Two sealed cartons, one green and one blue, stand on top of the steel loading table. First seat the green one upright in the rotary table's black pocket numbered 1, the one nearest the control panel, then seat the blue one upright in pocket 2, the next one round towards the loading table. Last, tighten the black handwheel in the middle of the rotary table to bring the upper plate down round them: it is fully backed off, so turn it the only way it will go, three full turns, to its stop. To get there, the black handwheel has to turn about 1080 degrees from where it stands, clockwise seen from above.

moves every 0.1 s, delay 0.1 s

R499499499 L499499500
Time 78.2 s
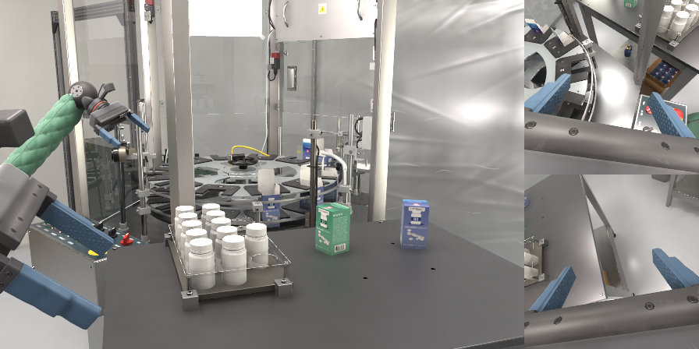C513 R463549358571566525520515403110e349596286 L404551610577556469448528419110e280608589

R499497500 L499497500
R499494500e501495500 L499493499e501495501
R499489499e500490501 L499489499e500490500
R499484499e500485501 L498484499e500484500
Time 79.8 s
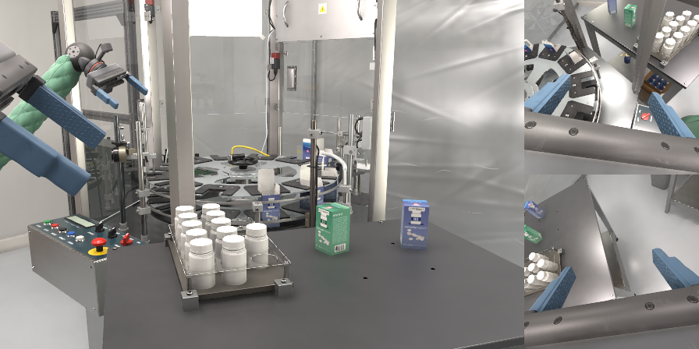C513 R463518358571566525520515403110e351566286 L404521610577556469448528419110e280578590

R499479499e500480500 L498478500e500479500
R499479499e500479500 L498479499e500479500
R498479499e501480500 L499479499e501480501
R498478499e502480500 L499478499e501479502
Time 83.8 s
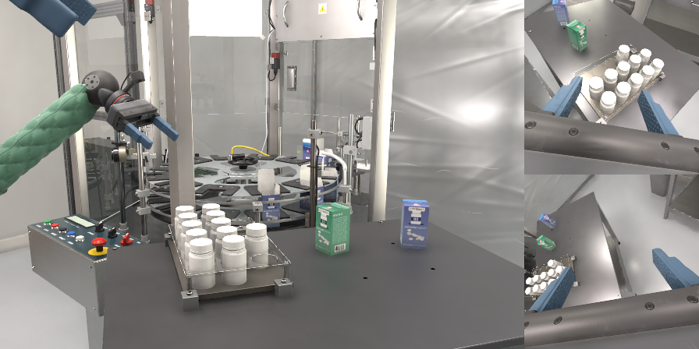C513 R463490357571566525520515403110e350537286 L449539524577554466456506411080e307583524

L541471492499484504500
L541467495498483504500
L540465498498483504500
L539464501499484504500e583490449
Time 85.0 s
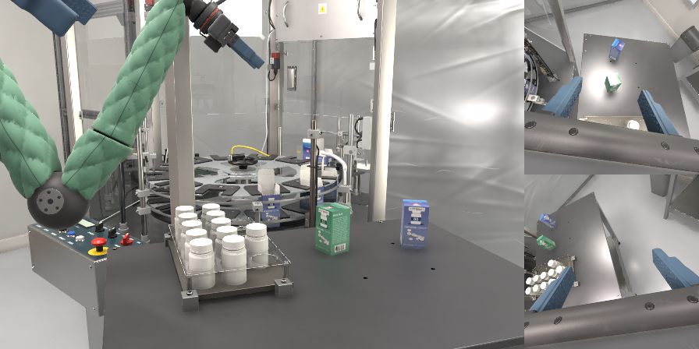C513 R463490357571566525520515403110e350537286 L503495527572568510514500401080e401561488

L542483515500502505500e545464490
L541495515499509504500e534473504
L534509513500515503500
L524520510500518501500
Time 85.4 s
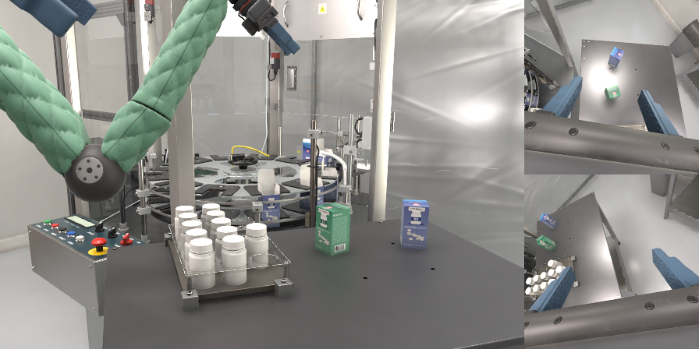C513 R463490357571566525520515403110e349537286 L521493532568574502503500400080e416550490

L517527507500519500500
L513531504500519499500
R498499500 L511535502500519499500e491510517
L509537501499519498500e488513526
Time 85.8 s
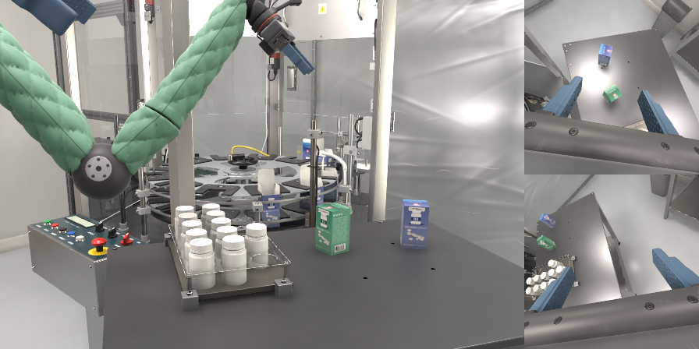C513 R463490357571566525520515403110e349537286 L528506534566574483475501403080e415552496

L508539500499519498500e487514525
L507540500498519497500e489511517
L507543498498519497500e489509512
L506546496497518496500e489509511
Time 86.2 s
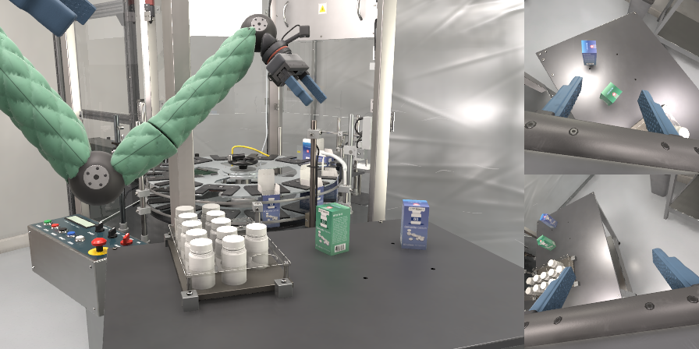C513 R463490357571566525520515403110e349537286 L532525533560571464448500415080e409558505

L506547494497518496500
L507550493496517496500
L507550492495516495500
L507548491495515495500
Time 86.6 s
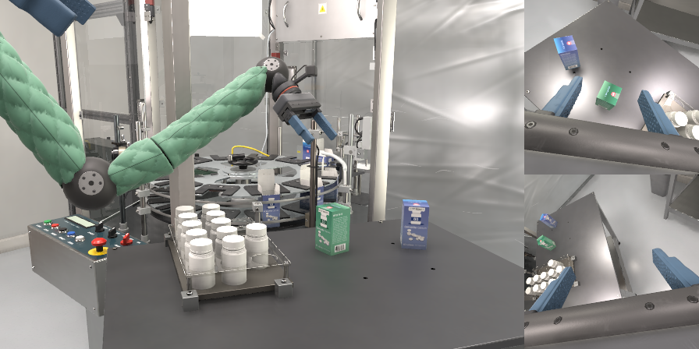C513 R463490357571566525520515403110e349537286 L536547529553565445428500431080e404562508

L506543491496512496500
L505536492496509497500
L503526494496507497500
L502517496497505498500
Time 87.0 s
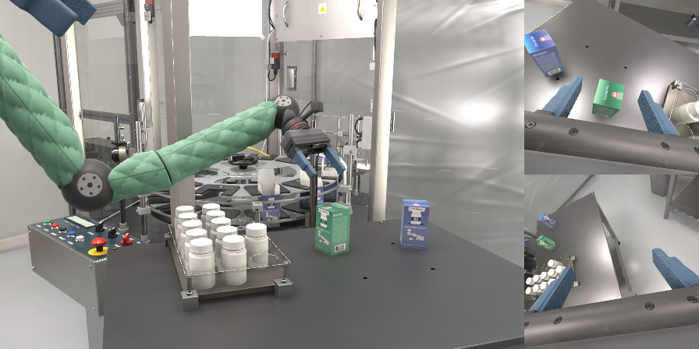C513 R463490357571566525520515403110e349537286 L539563525546558433418500443080e403562510

L501508499
hold
L499499501
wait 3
L498498502
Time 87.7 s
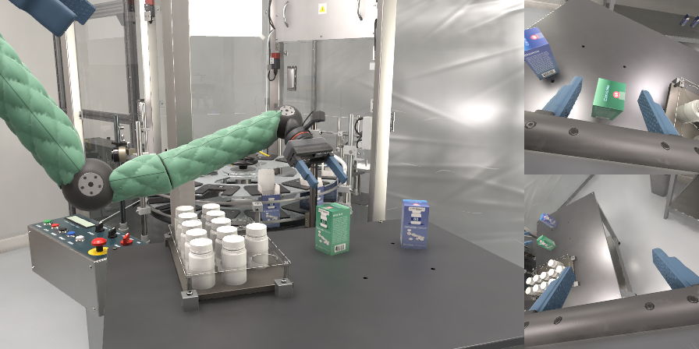C513 R463490357571566525520515403110e349537286 L540566525545557432417500445080e403562510

hold
L498498502
hold
hold
hold
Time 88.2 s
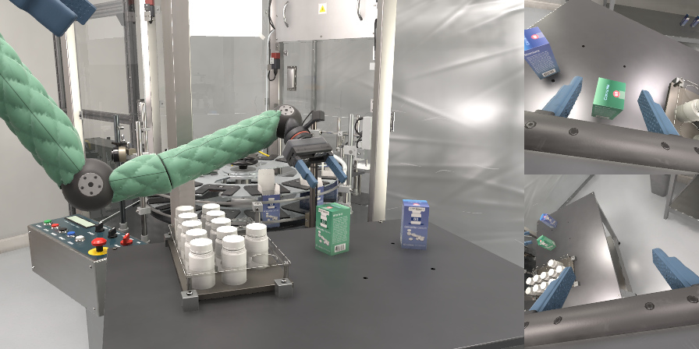C513 R463490357571566525520515403110e349537286 L539566525545557432417500445080e403562510

L501506494
L503514488
L504518488
L503519491500500499500
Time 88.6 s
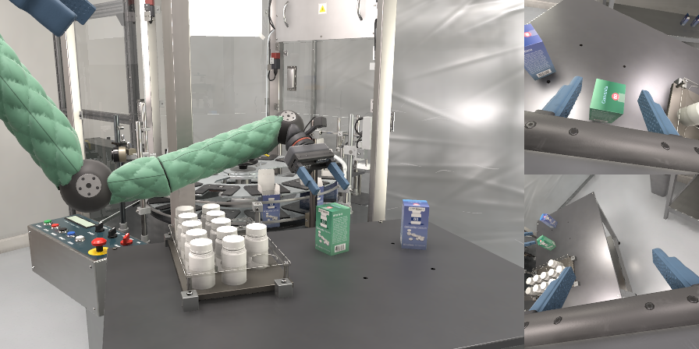C513 R463490357571566525520515403110e349537286 L541571521545558432417500445080e402563508

L501518494
L500514498
L499508500
L499504501
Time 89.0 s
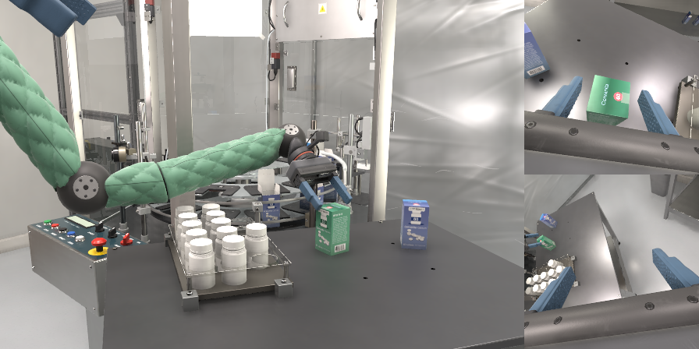C513 R463490357571566525520515403110e349537286 L542578519546557432417500445080e401563508

L499501501
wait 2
L498499501500500500470
hold
L499498501
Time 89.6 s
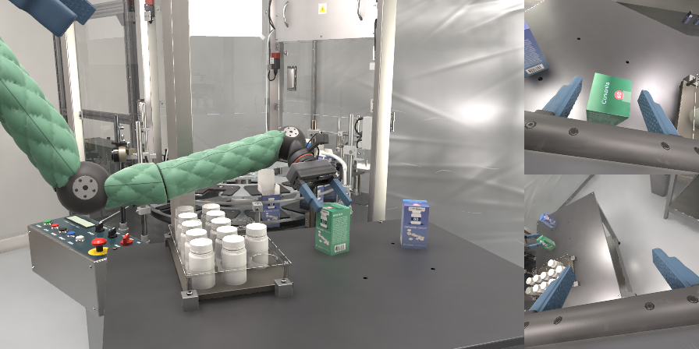C513 R463490357571566525520515403110e349537286 L541579519546557432417500445080e401564508

hold
hold
hold
L499493501
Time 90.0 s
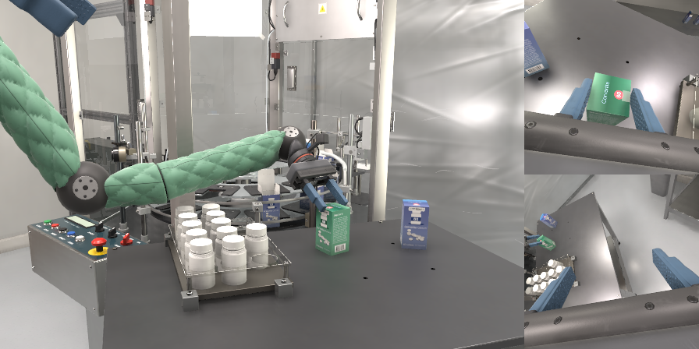C513 R463490357571566525520515403110e349537286 L542579519545557432417500445054e401563508

L499484501
L499472500
L499461500
L499455501
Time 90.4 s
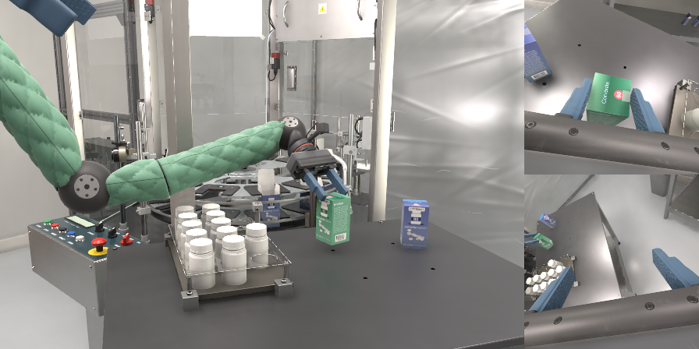C513 R463490357571566525520515403110e349537286 L542568519546557432417500445054e403562507

L499453501
L499459501
L499468501
L499479501
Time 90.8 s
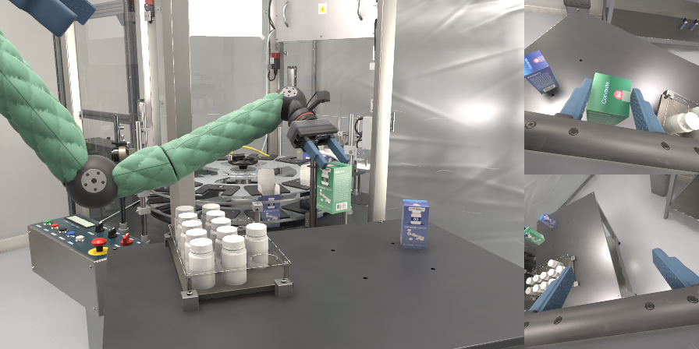C513 R463490357571566525520515403110e349537286 L542550519546558432417501445054e407559507

L499491501
hold
hold
L492487499500496500500
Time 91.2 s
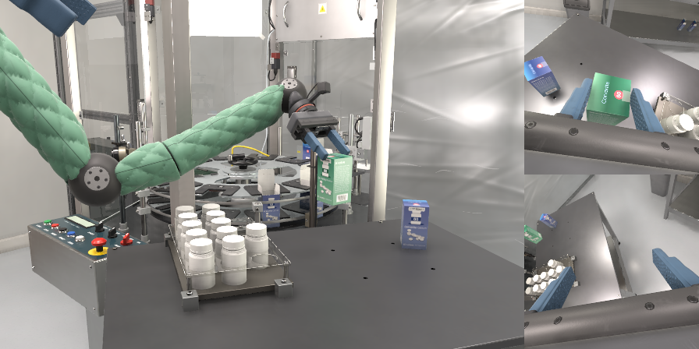C513 R463490357571566525520515403110e349537286 L542549519545557432417500445054e408558507

L484475497500492500500
L473469494501489501500
L464467491502489502500
L457471491503490503500e480512485
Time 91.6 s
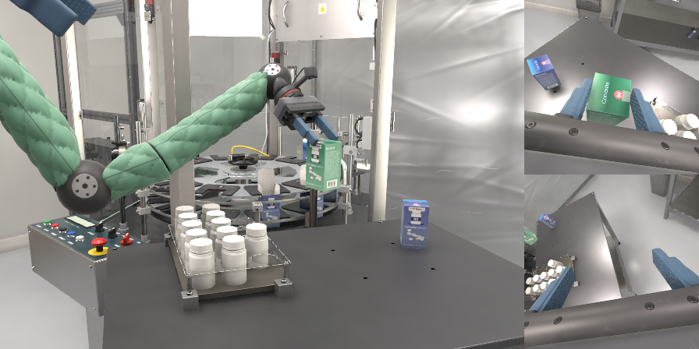C513 R463490357571566525520515403110e349537286 L531536516554560441426500433054e401563498

L454477492503492504500e474516505
L451483493503494505500e473516509
L449488495504495505500e475513500
L448492495504496505500e476512495
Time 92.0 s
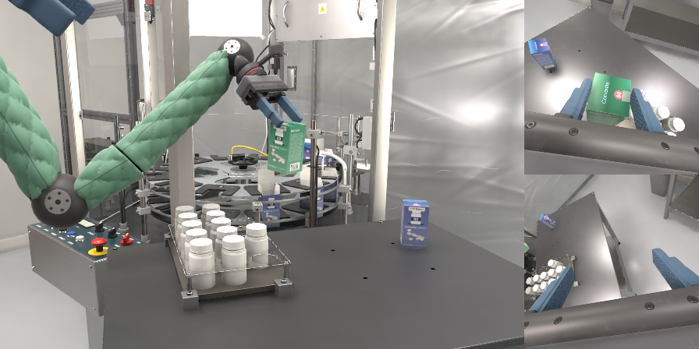C513 R463490357571566525520515403110e349537286 L510528512556566451434500425054e389570498

L446495495504498505500e473514509
L446498496504499505500e469516522
L444501500504500505500e468514517
L444504503503500505500e468512507
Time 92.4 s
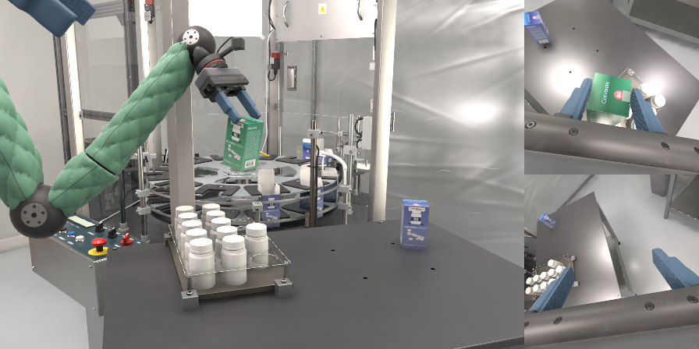C513 R463490357571566525520515403110e349537286 L486527510553573457437501423054e374577503

L446506505502501504500e467511503
L446509508502501503500e460513518
L448511512501502502500e453513534
L449514518499503500500e443511550
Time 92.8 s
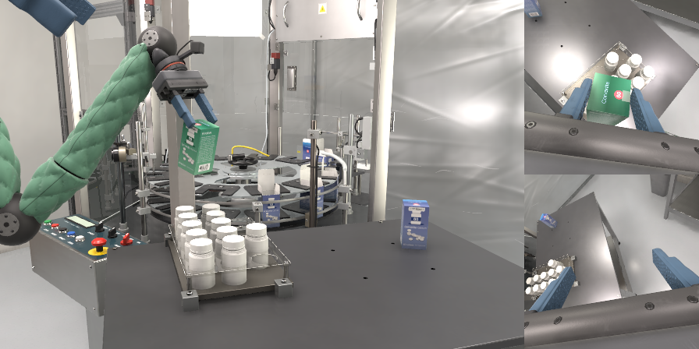C513 R463490357571566525520515403110e349537286 L463531512550577459436500423054e355583510

L451515522498502499500e434506559
L454517526497502498500e435502541
L458518529497502497500e434498530
L462518531496502496500e434495529
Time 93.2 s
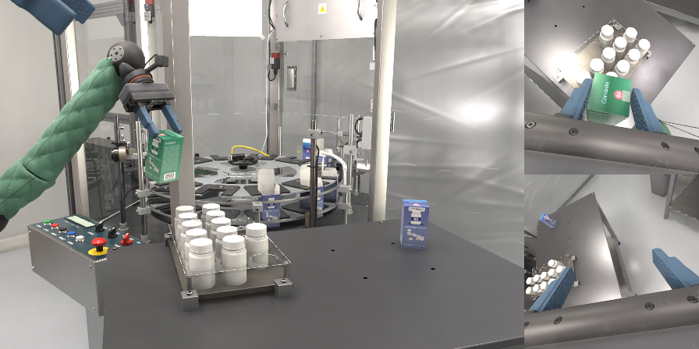C513 R463490357571566525520515403110e349537286 L443539523551573455434500425054e324584529

L466517534495501495500e439493516
L470517538495500494500e449494499
L473517542495498494500
L476517546495496494500
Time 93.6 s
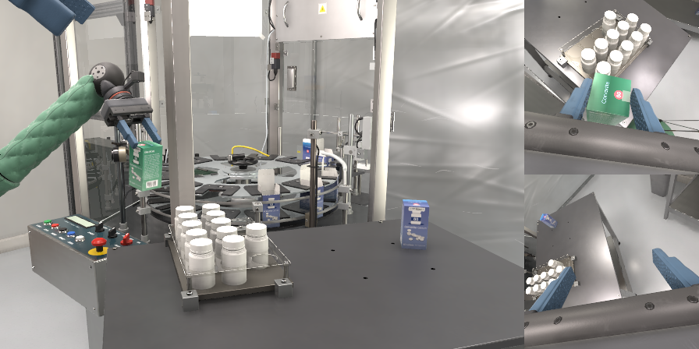C513 R463490357571566525520515403110e349537286 L429546539557565450434500425054e300581531

L480515548495495494500
L484513549496493495500
L487511553496490496500
L492508554497487496500e498501494
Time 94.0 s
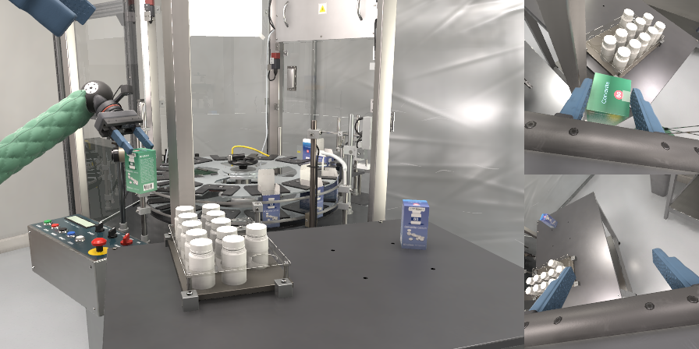C513 R463490357571566525520515403110e349537286 L421552560567557452442500418054e290579528

L495505555498485497500e505502494
L499502553500483499500e510503496
L502500551500481500500
L503499548500480500500
